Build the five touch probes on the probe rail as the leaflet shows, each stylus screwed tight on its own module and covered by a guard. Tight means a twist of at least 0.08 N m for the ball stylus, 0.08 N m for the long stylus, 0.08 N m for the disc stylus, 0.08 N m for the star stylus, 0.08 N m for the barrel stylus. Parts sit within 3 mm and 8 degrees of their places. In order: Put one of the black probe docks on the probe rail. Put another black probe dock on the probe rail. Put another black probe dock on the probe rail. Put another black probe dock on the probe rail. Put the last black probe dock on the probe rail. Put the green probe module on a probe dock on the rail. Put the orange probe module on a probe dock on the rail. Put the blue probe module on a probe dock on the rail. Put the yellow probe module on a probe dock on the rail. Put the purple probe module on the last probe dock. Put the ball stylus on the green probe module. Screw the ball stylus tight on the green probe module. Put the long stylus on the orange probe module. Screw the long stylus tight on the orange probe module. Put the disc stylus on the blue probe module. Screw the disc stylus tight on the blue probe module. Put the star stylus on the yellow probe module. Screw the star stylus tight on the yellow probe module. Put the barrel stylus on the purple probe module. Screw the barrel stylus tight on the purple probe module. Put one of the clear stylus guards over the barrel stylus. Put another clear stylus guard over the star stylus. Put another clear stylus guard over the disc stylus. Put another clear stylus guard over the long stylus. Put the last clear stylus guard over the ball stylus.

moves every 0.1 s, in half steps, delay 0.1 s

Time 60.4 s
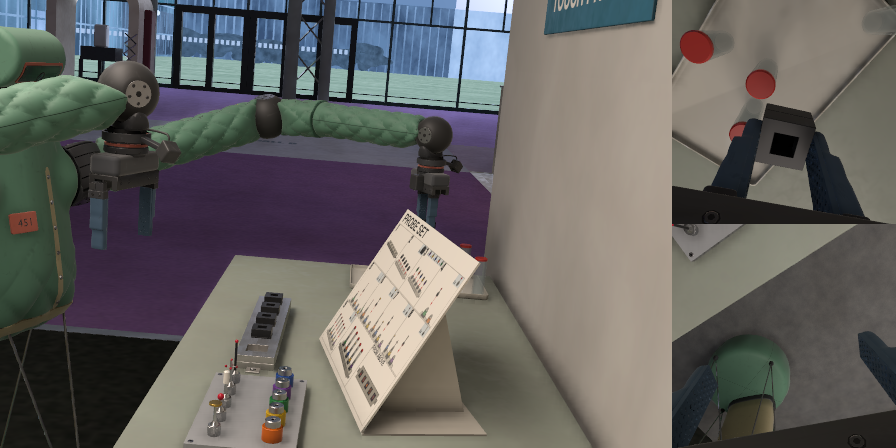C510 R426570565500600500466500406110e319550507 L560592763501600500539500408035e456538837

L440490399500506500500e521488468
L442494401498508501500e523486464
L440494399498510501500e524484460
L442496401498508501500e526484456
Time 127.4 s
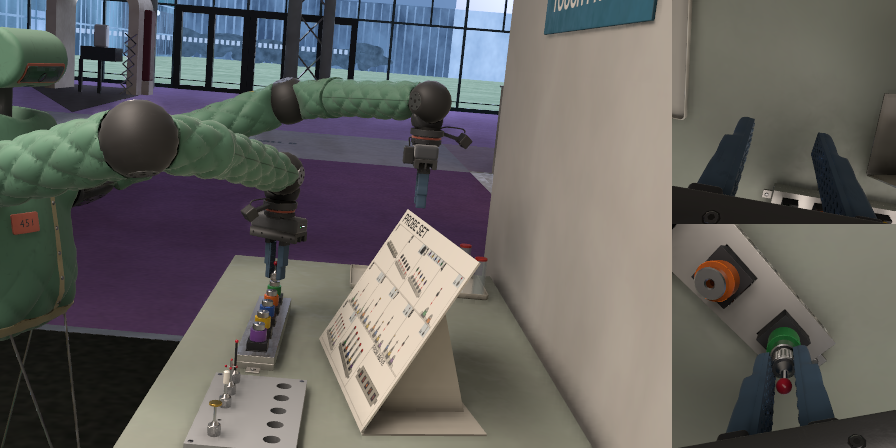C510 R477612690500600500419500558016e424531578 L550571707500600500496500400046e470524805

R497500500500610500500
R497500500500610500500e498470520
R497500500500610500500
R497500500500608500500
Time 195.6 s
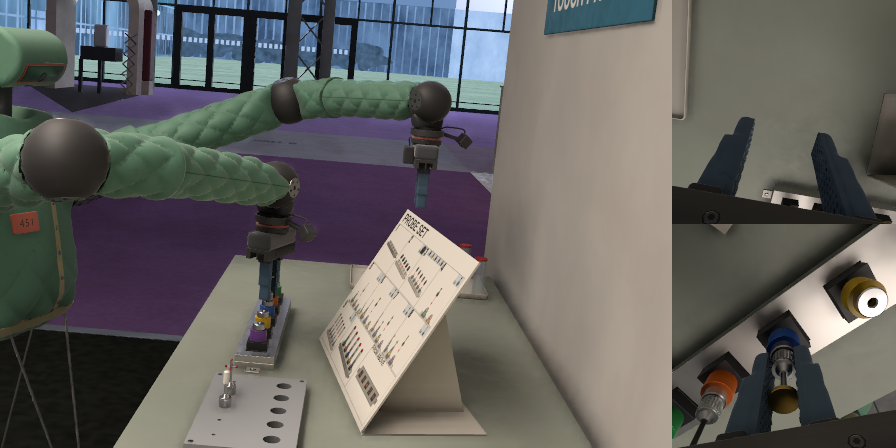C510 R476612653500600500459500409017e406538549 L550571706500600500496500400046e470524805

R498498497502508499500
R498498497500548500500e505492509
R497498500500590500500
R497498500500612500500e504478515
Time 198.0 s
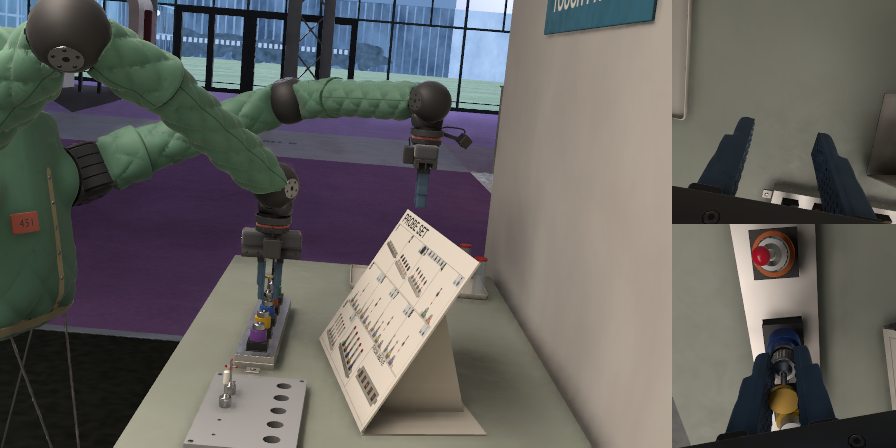C510 R476612653500600500600500499017e398493575 L550571706500600500496500400046e470524805

hold
R498498497503504500500
hold
R497498500
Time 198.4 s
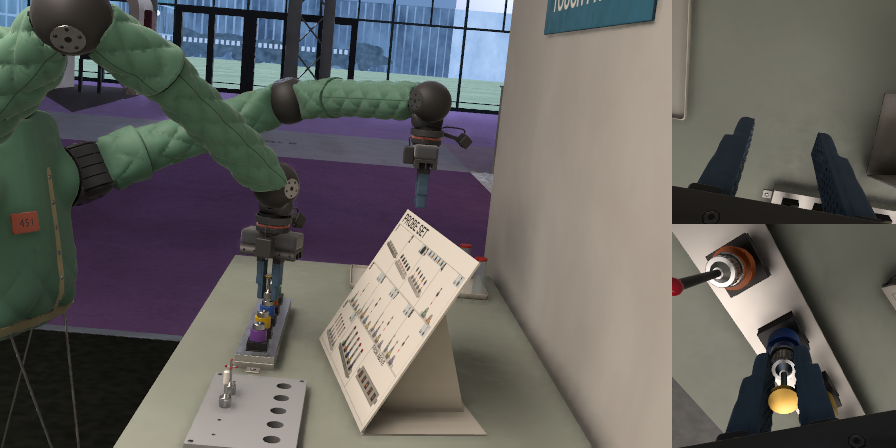C510 R476612653500600500595500469017e397488579 L550571707500600500496500400046e470524804

R497498500499500498500
R497498500499500498510
hold
hold
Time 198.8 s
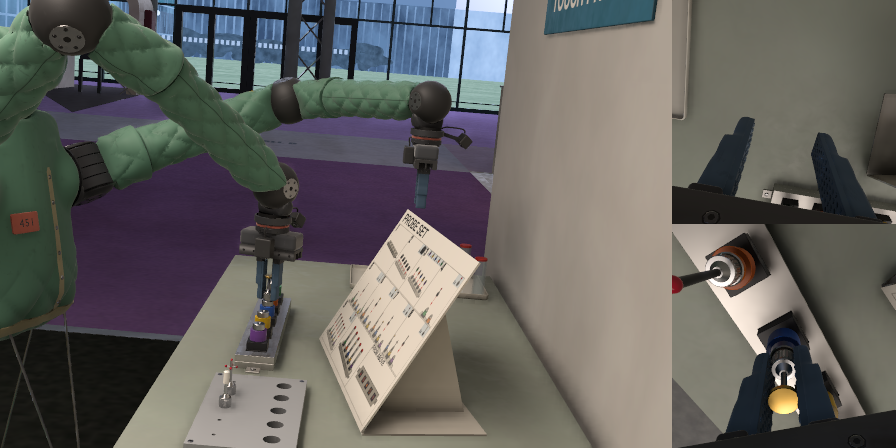C510 R476612653500600500595500469023e397488580 L550571707500600500496500400046e470524805

hold
R497496500500492500500
R497496500500454500500
R497498500500412500500
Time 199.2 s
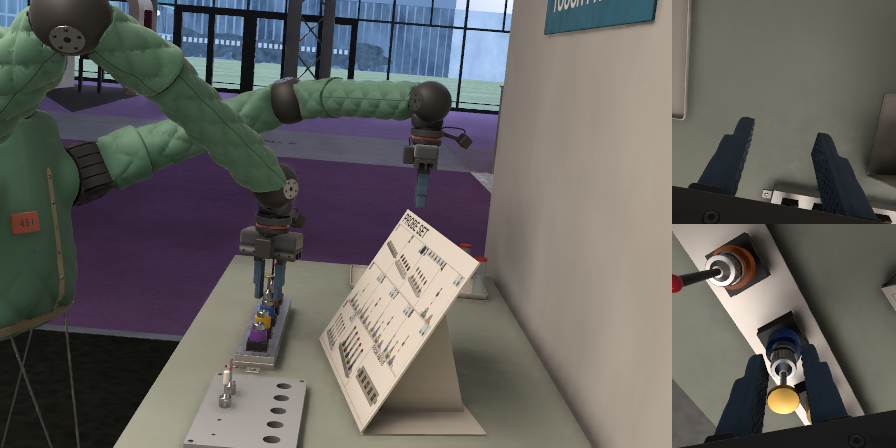C510 R476612653500600500596500471027e397488579 L550571706500600500496500400046e470524805

R498500497500390500500
R498498497500384500500e522566454
R499498498500384500500
R498496501502382499500
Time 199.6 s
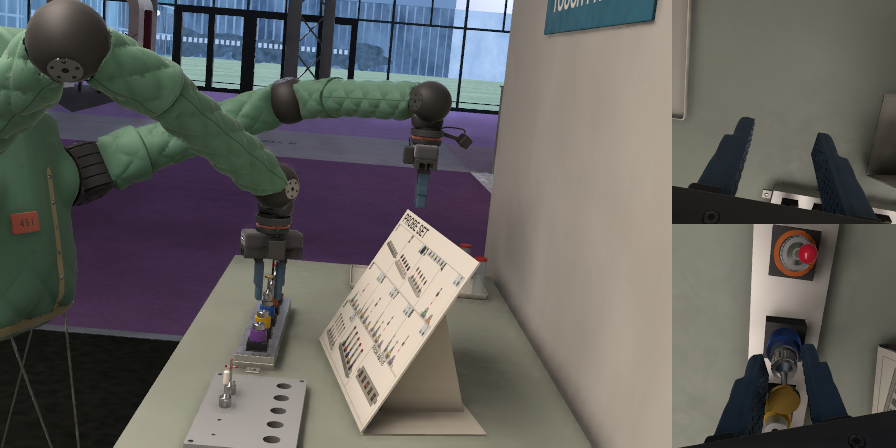C510 R476613653500600500592500539027e399499569 L550571706500600500496500400046e470524805

R497498500502384499500e521564465
R496498498502384499500
R497498500499384498500
R497498500499386498500e518556478
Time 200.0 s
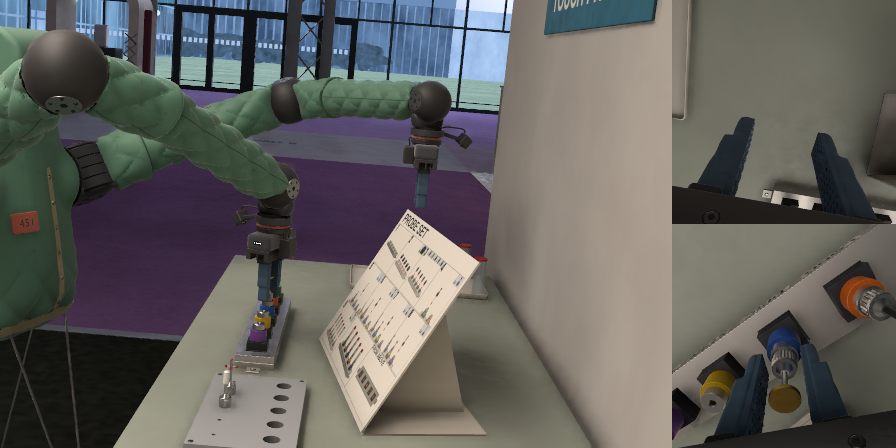C510 R476612653500600501531500595027e401510561 L550571707500600500496500400046e470524805

R497496500500386500500
R497496500500384500500e516552482
R499498498502382499500
R497498500502386499500e514548486
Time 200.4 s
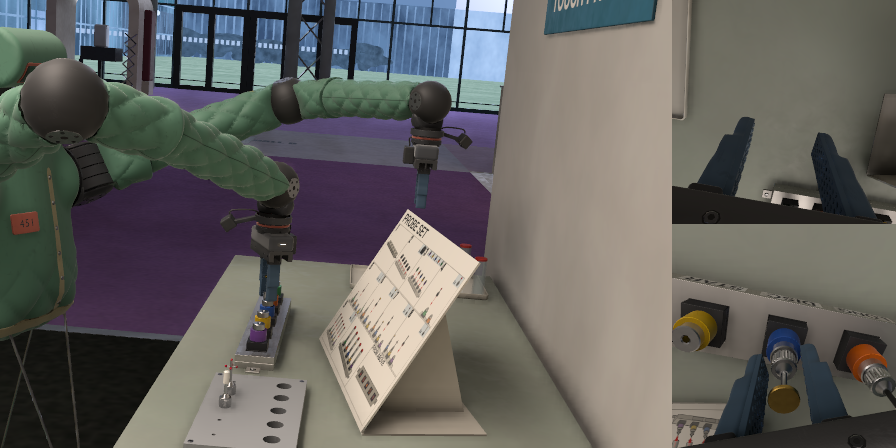C510 R476612653500600500451500587027e403519556 L550571706500600500496500400046e470524805

R496498498500384500500
R497496500500384500500e514546489
R497498500500382500500
R499498498500386500500e514544492
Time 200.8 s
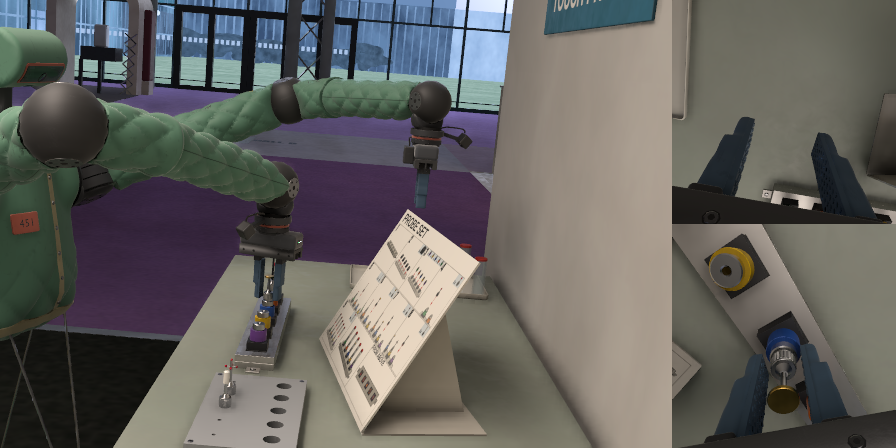C510 R476612653500600500403500522027e404527553 L550571706500600500496500400046e470524805

R497498500500384500500
R497498500500384500500e513536497
R497498500502384499500
R497498500500392500500
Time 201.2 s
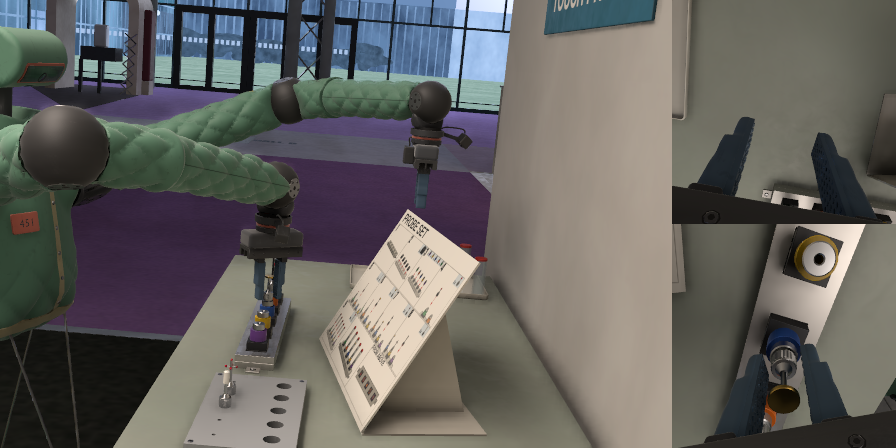C510 R476612653500600500418500443027e405534550 L550571706500600500496500400046e470524805

R496498498500430500500e510526500
R499496498500474500500
hold
R497498500500500500473
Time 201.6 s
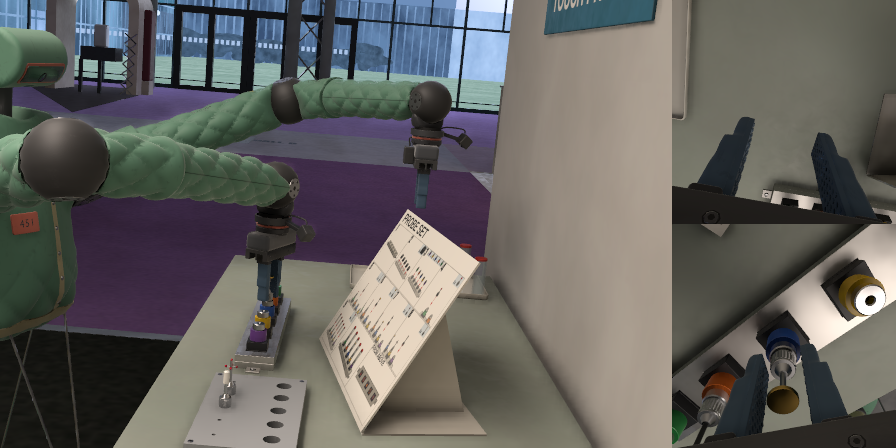C510 R476612653500600500456500410027e406537549 L550571706500600500496500400046e470524805

hold
hold
hold
R497498500500508500500
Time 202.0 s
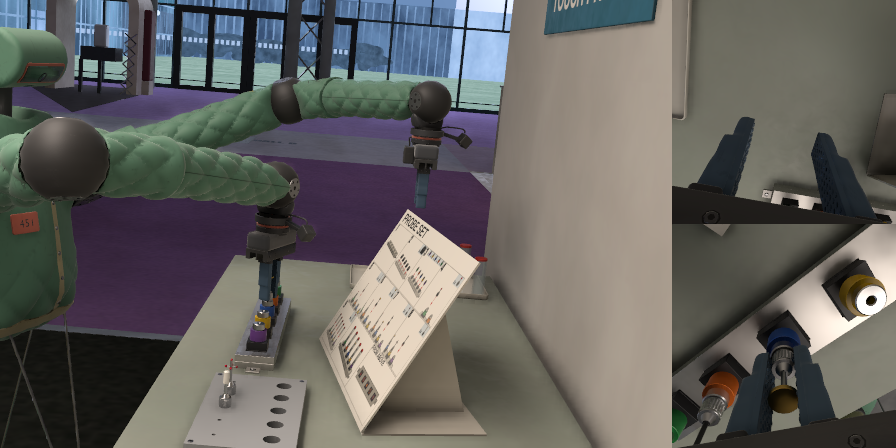C510 R476612653500600500456500410017e406537549 L550571706500600500496500400046e470524805

R497498500500546500500
R497498500500588500500e503488508
R499498498500612500500
R497498500500616500500e503476513
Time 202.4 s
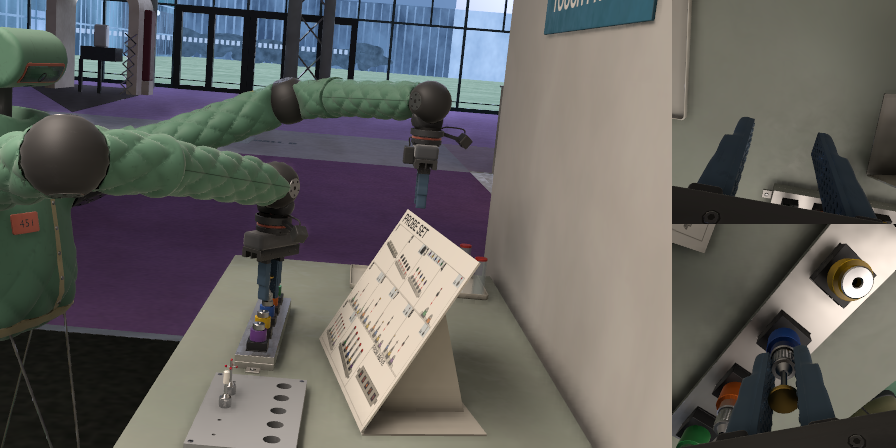C510 R476612653500600500431500428017e405535550 L550571706500600500496500400046e470524805

R496498498500616500500
R497498500500618500500e502474516
R499498498500616500500
R497498500500616500500e504474518
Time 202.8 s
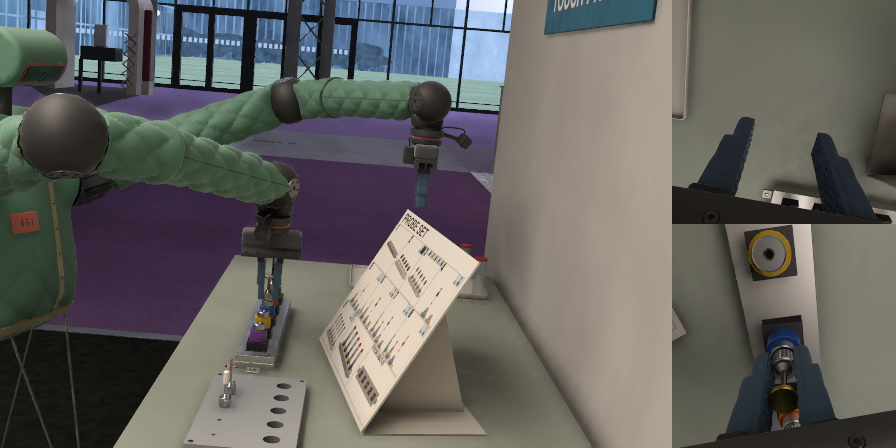C510 R476612653500600501400500504017e404529552 L550571707500600500496500400046e470524805

R496498498500618500500
R496498498500618500500e502470522
R497498500500616500500
R497498500498614501500e505466529
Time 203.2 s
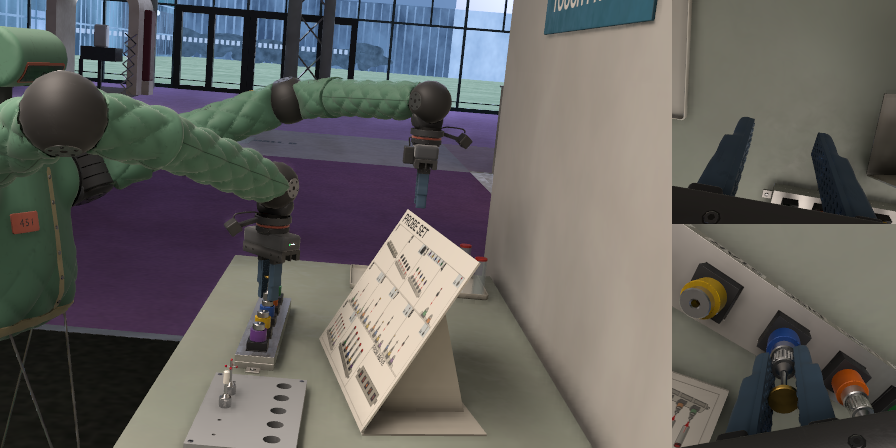C510 R476612653500600501436500577017e403521555 L550571707500600500496500400046e470524805

R497498500500618500500
R497498500500618500500
R496498498500618500500e502466529
R497498500501614502500
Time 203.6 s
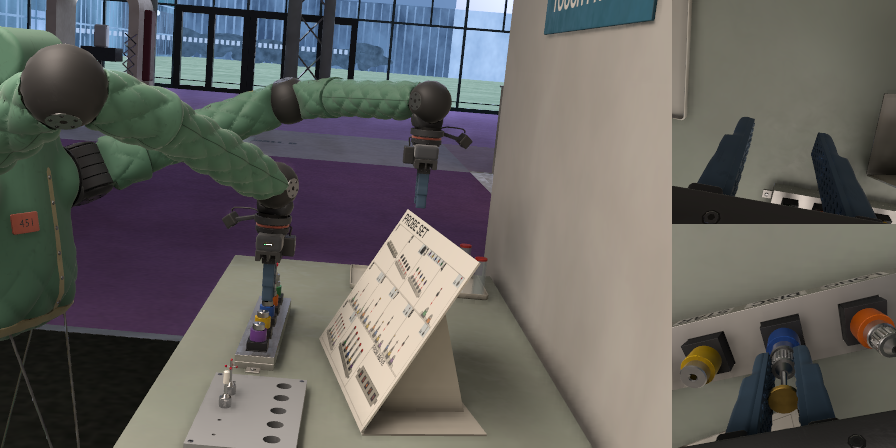C510 R476612653500600500515500599017e402512560 L550571706500600500496500400046e470524805

R497498500501614502500e501462537
R497498500500616500500
R497498500500616500500
R497498500500616500500
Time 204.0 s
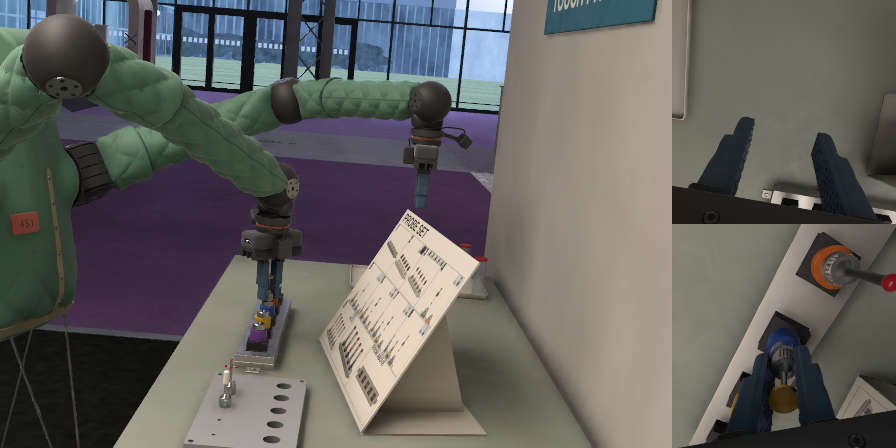C510 R476612653500600500583500556017e400502567 L550571706500600500496500400046e470525805

R497498500500616500500e504456553
R497498500500610500500
R497498500500572500500
hold
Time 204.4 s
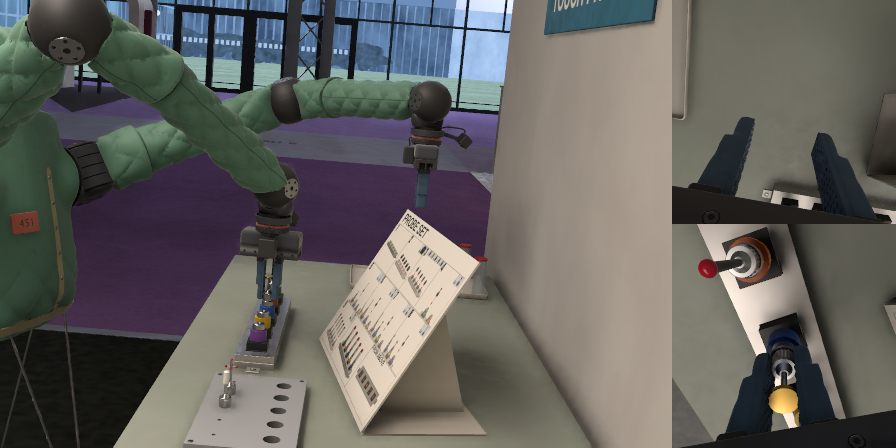C510 R476612653500600500597500477017e398490578 L550571706500600500496500400046e470524805

hold
R498498497503500500500
hold
hold
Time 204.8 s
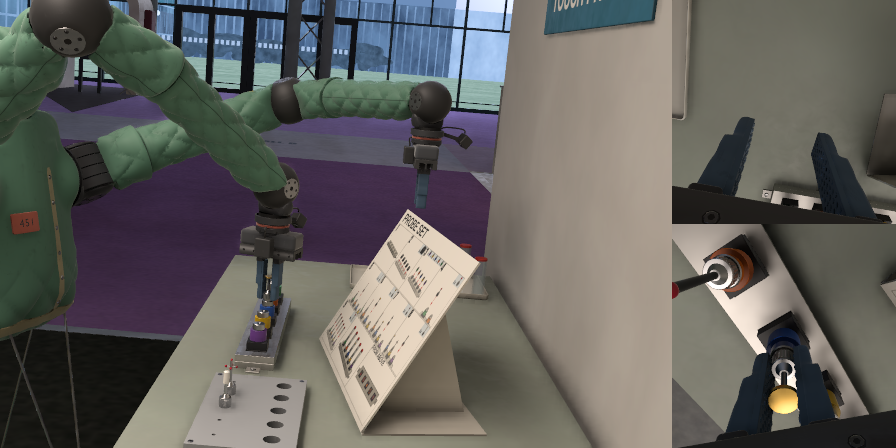C510 R476612653500600500594500466017e398489579 L550571706500600500496500400046e470524804

hold
R497498500499500498510
hold
R497498500500500500500
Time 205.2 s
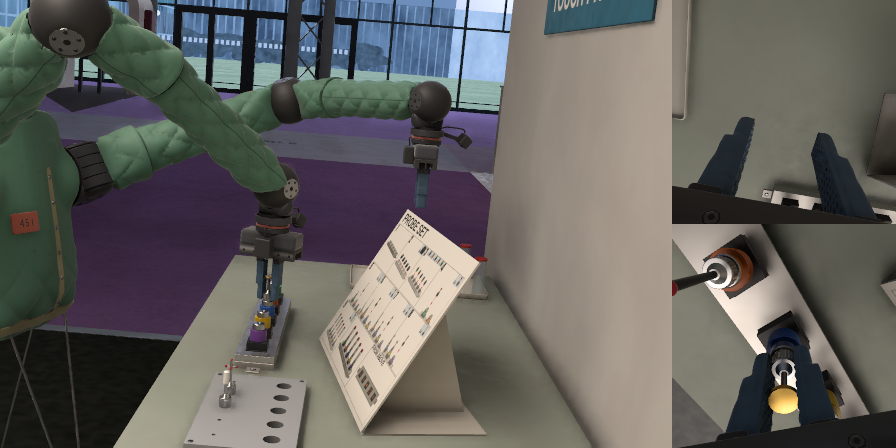C510 R476612653500600500594500466017e397489579 L550571707500600500496500400046e470524805

hold
R499498498500492500500
R499496498500452500500
R497496500500412500500
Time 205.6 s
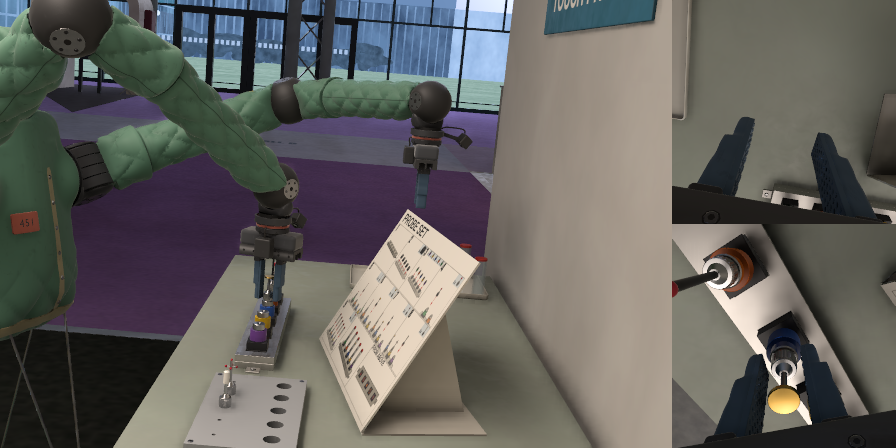C510 R476613653500600500595500468027e398489579 L550571706500600500496500400046e470524805

R496498498500388500500
R498498497502384499500e522568454
R497498500502382499500
R497496500500382500500
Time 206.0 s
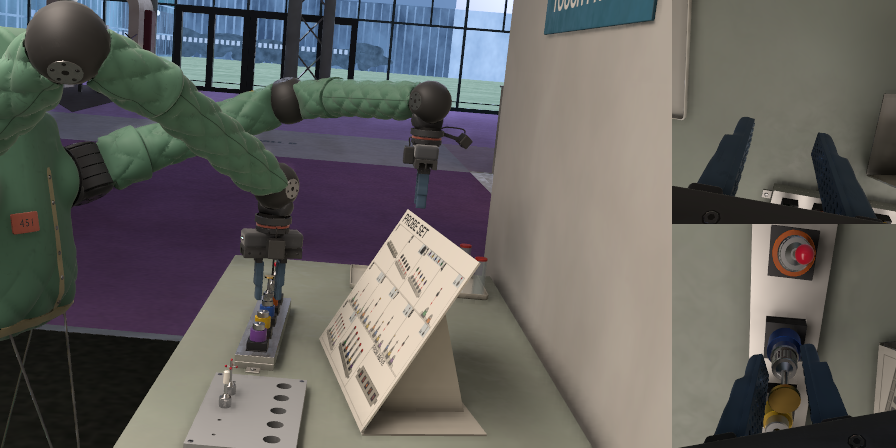C510 R476613652500600500593500538027e400500569 L550571706500600500496500400046e470524805

R497498500499382498500
R497498500500382500500e520560471
R497498500500386500500
R497498500502384499500e517554479
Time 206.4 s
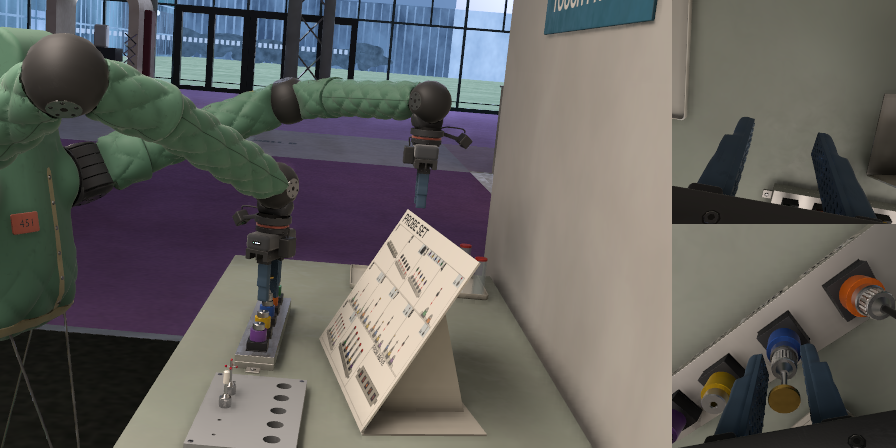C510 R476612653500600500533500594027e402510561 L550571707500600500496500400046e470524805

R497498500502384499500
R497498500500382500500
R499498498500386500500e518554483
R499498498500384500500
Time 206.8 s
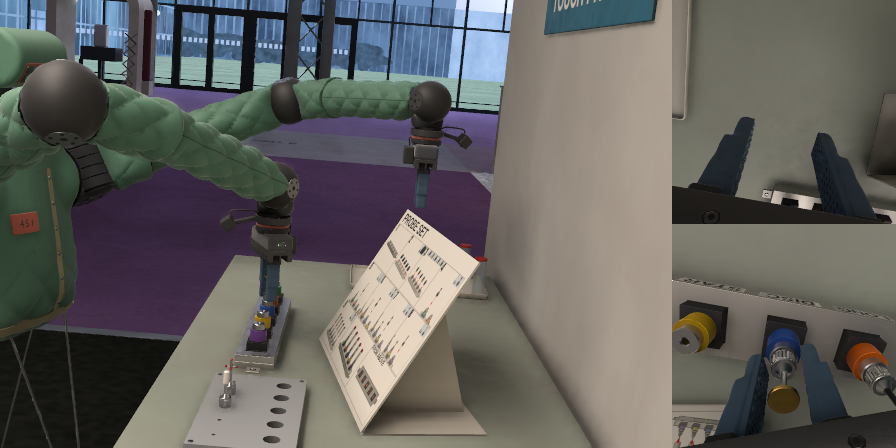C510 R476612653500600500453500588027e403520556 L550571706500600500496500400046e470524805

R497496500502384499500e513544487
R496498498502382499500
R497496500500382500500e513542490
R497498500500382500500
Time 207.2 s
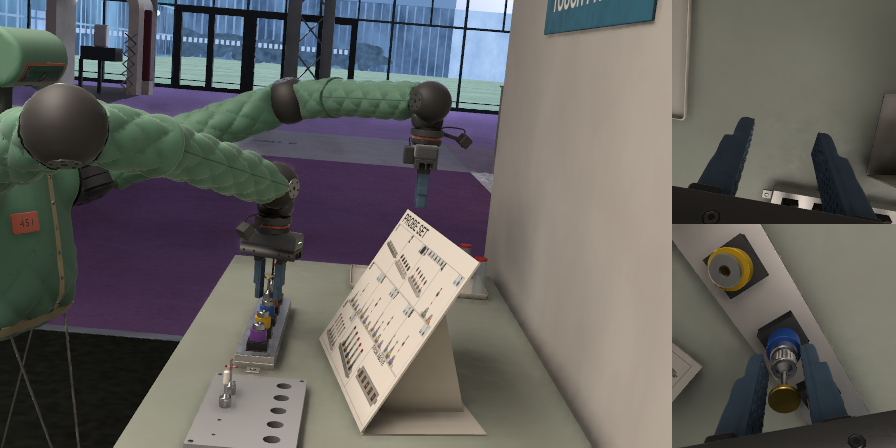C510 R476612653500600501403500524027e404528552 L550571706500600500496500400046e470524805

R498496501500386500500e513540494
R498500497500386500500
R497496500502382499500e510534497
R496498498500392500500
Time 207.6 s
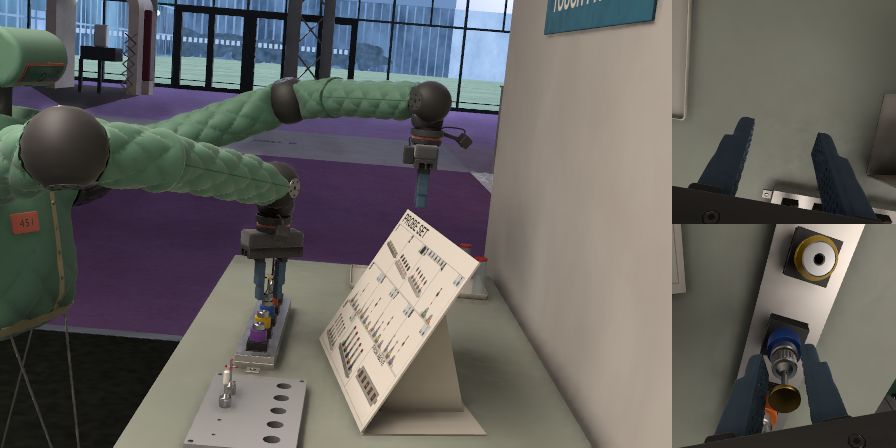C510 R476612653500600500417500444027e405535550 L550571706500600500496500400046e470524805

R497496500499430498500
R497498500500472500500
hold
R499498498500500500473
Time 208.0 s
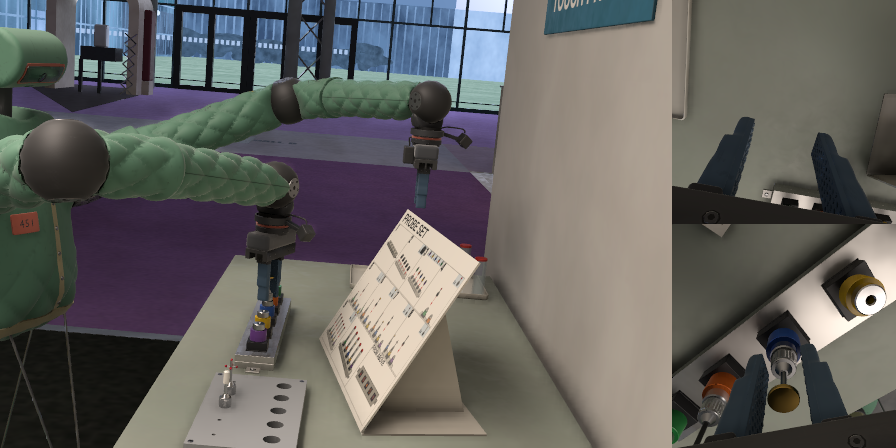C510 R476612653500600500456500410027e406538549 L550571706500600500496500400046e469524805

hold
hold
hold
R497498500500508500500
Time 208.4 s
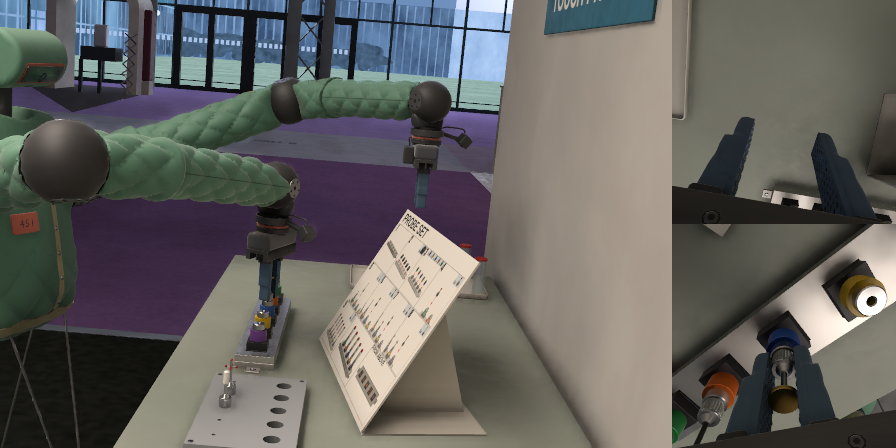C510 R476612653500600500457500410017e406538549 L550571706500600500496500400046e469524805

R497498500500546500500
R497498500500590500500e503486508
R496498498500612500500
R497498500500616500500e502476512
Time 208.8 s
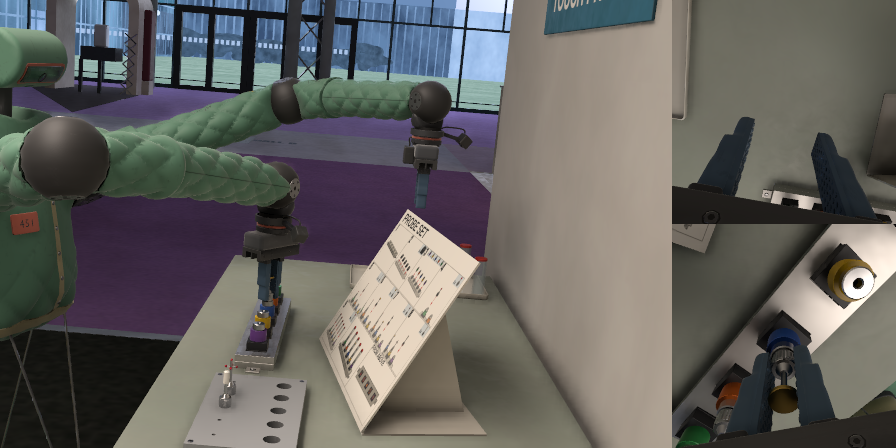C510 R476612653500600500431500428017e406536550 L550571706500600500496500400046e470524805

R497498500500616500500
R497498500500618500500e502476516
R497498500500616500500
R497498500500618500500e502474516
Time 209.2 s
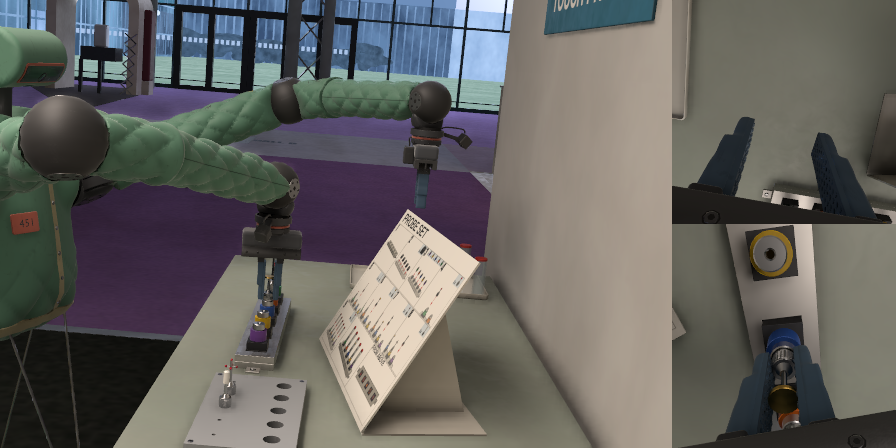C510 R476612653500600500400500503017e405529552 L550571706500600500496500400046e470524805

R497498500500616500500
R497498500500616500500e502472519
R497498500500618500500
R497498500500616500500e503470523
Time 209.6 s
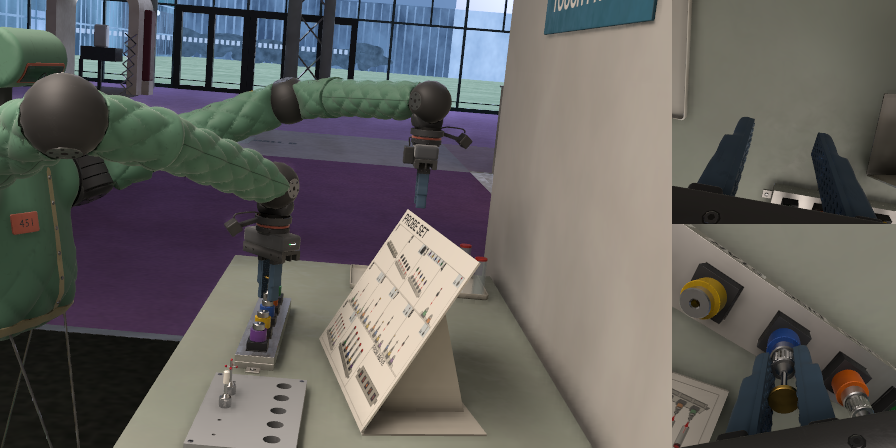C510 R476613653500600500436500577017e403522555 L550571706500600500496500400046e470524805

R497498500500616500500
R497498500500614500500e503466526
R499498498500616500500
R497498500500618500500e502462532
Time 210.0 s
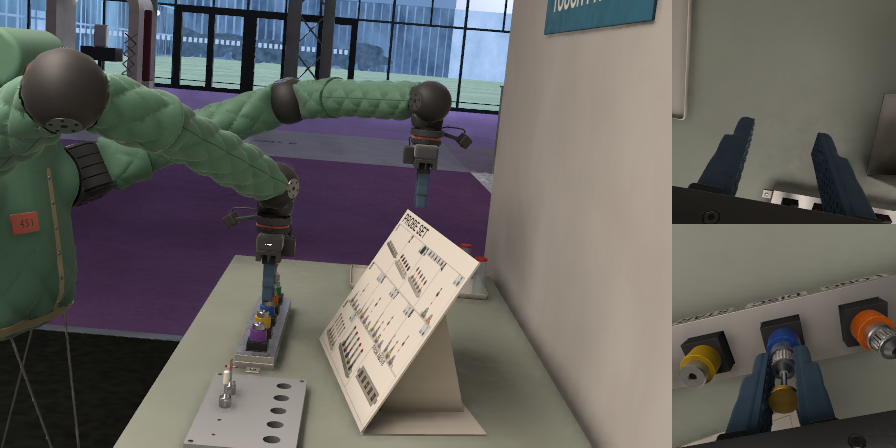C510 R476613653500600500513500599017e402513559 L550571706500600500496500400046e470524805

R497498500500616500500
R497498500500616500500e500460538
R497498500500616500500
R497498500500616500500
